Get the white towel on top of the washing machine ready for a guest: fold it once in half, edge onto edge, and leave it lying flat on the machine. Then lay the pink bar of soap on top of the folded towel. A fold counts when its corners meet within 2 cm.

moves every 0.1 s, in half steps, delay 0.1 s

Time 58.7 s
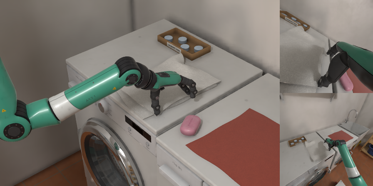C536 R516725548520598510587478544115t522494653i530629654m506630654

Rt500498499
R499504499
hold
Rt501499501
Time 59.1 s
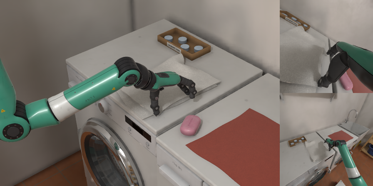C536 R516725547519598510587478545115t522494652i530629654m506630654

Rt500499501
Rt500499500
Rt500497499
R500504500
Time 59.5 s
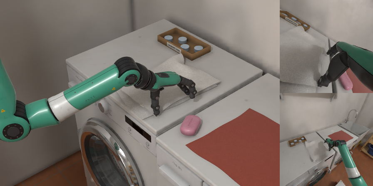C536 R516725547519598510587478545115t523494653i530629654m506630654

R504504504
R509502508
R513502509
R515502511
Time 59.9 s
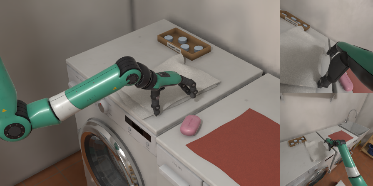C536 R517725548519598510587478545118t522491652i530629654m506630654

R515502511
R512502511
R510502510t500502500
R509504508
